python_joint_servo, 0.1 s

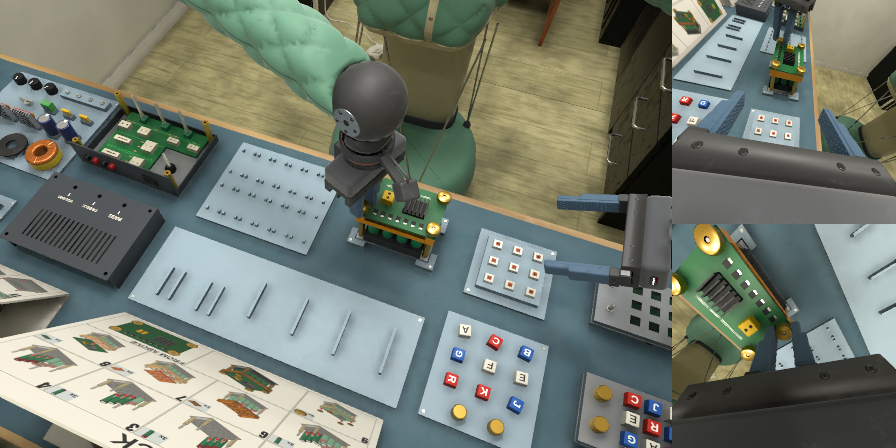R joints 113 16 -107 94 -69 78 4, 752 102 95, 0 0 -100, 93 -37 0, 20. L joints 77 73 -71 101 148 -68 108, 727 373 137, 0 -91 -41, -100 0 0, 96. Torso joints 459. Base. Camera 1134 222 698, -47 -21 -86, -38 93 -1
right.servo_j([1.969, 0.287, -1.876, 1.649, -1.202, 1.360, 0.076])
right.gripper.move(0.020)
left.servo_j([1.346, 1.277, -1.245, 1.759, 2.585, -1.195, 1.882])
left.gripper.move(0.096)
torso.move(0.459)
base.move(0.000, 0.000, 0.000)

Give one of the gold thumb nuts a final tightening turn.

right.servo_j([1.973, 0.285, -1.883, 1.646, -1.196, 1.356, 0.137])
right.gripper.move(0.000)
